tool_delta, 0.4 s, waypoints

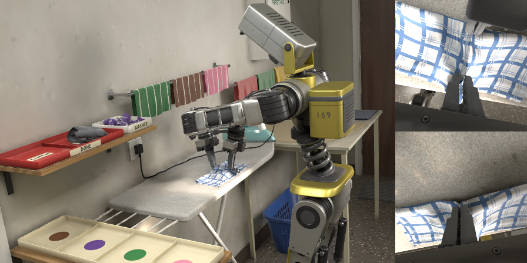R 8 591 1825, 18 98 -11, 54 0 84, 2. L 80 590 1778, -20 97 12, 54 1 84, 7. Base. Camera 1513, -2 24 97, 99 10 0

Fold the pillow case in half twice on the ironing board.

R503499517501500499515 L495499520499501499507 B500500500
